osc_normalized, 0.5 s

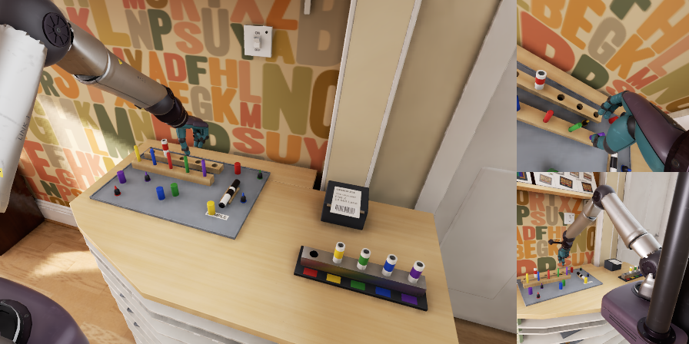R 726 61 135, 0 -1 -100, 99 -15 1, 38, tips 15 20 125, 23 73 125, 7 74 125, -10 40 66, -21 39 60. Base. Camera 18 -400 643, 76 26 -59, 32 -95 0

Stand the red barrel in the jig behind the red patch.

[0.296, 0.687, -0.004, 0.022, 0.004, 0.285, 0.20, 0.000, 0.000, 0.000, 0.000, 0.000, 0.000, 0.000, 0.000, 0.000, 0.000, 0.000, 0.000, 0.000, 0.000, 0.000, 0.000, 0.000, 0.000]
